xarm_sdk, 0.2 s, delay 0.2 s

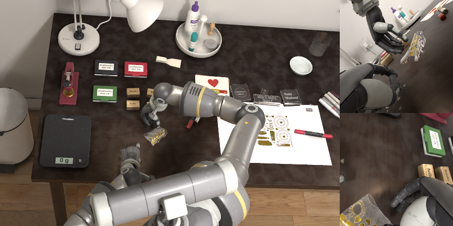R 575 -398 799, -42 -4 -90, 90 7 -43, 28, tips 13 19 104, 18 60 105, 3 59 105, -11 60 102, -23 61 92. L 535 -260 764, 24 -25 -94, -63 70 -34, 0, tips 27 -65 80, 24 -92 102, 5 -33 54, -8 -32 50, -18 -32 46. Camera -20 426 2360, 31 -48 -82, -72 -68 12
right.set_servo_cartesian([574.5, -398.4, 799.0, -154.8, 0.4, 94.4])
right.set_gripper_position(290)
right.move_thumb(12.6, 19.4, 104.4)
right.move_index(17.8, 59.8, 105.0)
right.move_middle(3.3, 59.2, 105.0)
right.move_ring(-10.7, 59.6, 102.4)
right.move_little(-23.3, 61.3, 91.7)
left.set_servo_cartesian([535.0, -259.7, 763.9, -160.1, 0.6, -137.7])
left.set_gripper_position(0)
left.move_thumb(27.3, -65.5, 79.6)
left.move_index(24.0, -91.8, 102.1)
left.move_middle(4.6, -33.4, 53.6)
left.move_ring(-8.4, -31.9, 49.6)
left.move_little(-18.4, -31.7, 45.6)

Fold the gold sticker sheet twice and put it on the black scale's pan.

right.set_servo_cartesian([574.2, -398.9, 807.7, -158.0, 0.3, 94.4])
right.set_gripper_position(291)
right.move_thumb(12.8, 19.3, 104.4)
right.move_index(17.8, 59.9, 105.0)
right.move_middle(3.3, 59.3, 105.0)
right.move_little(-23.3, 61.5, 91.7)
left.set_servo_cartesian([534.9, -259.7, 763.9, -160.1, 0.7, -137.7])
left.move_thumb(27.3, -65.7, 79.3)
left.move_index(24.0, -91.6, 102.1)
left.move_middle(4.1, -33.3, 53.5)
left.move_ring(-8.4, -32.0, 49.4)
left.move_little(-18.5, -31.1, 46.2)
